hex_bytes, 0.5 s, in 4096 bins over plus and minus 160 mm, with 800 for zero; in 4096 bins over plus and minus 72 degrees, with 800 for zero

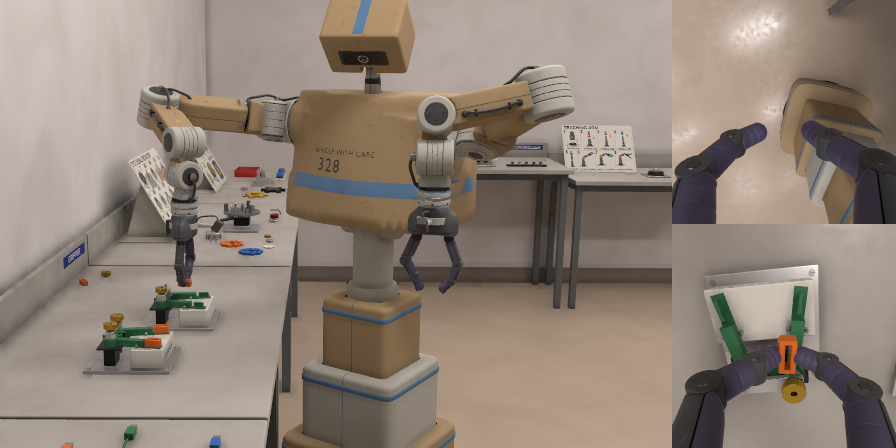R -333 494 1841, -1 100 0, -12 0 -99, 8, tips 0 -10 145, 0 15 146. L 180 412 1512, 0 100 0, -95 0 32, 27, tips 0 22 146, 0 -22 146. Base. Camera 602, 0 20 98, 100 -1 0

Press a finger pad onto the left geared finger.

96B8AD9338087FE837FFF8007F780F8007ED7EF8007FA801800800800C7A800800800800800800800800800
